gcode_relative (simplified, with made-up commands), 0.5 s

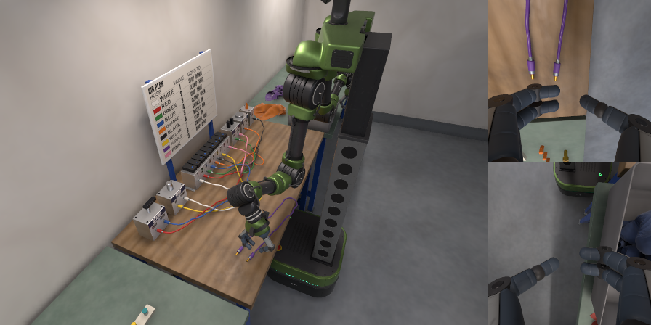R -44 -617 103, -3 17 -99, 98 18 0, 27, tips 0 -22 129, 12 21 131, -12 21 130. L 109 606 85, -2 14 -99, -99 15 4, 26, tips 0 22 130, 12 -21 131, -12 -21 130. Base. Camera -119 1157 969, 34 -71 -62, -91 -42 -3

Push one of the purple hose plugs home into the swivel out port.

T1 G91 G1 X-1.0 Y0.5 Z0.3 A0.0 B0.0 C0.0 S27.3
T2 G91 G1 X-1.0 Y0.5 Z-0.2 A0.0 B0.0 C0.0 S26.4
M100 (base) 34.3 -28.5 0.0
